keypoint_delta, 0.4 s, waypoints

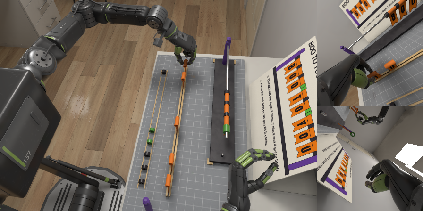R 220 606 257, 91 -12 40, -42 -27 87, 6, tips 15 36 124, 21 58 125, 4 58 125, -13 58 122, -28 60 109. L 53 762 763, 0 100 0, -99 0 16, 4, tips 15 -32 124, 16 -60 126, 6 -43 75, -10 -40 66, -21 -39 59. Base. Camera 844, -6 81 59, 100 7 0

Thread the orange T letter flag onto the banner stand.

R500500500502501496498499504i500499500m500500500r500500500l500500500 L500500500505500499496500501t501492498i502509498m500500497r500499498l500500498
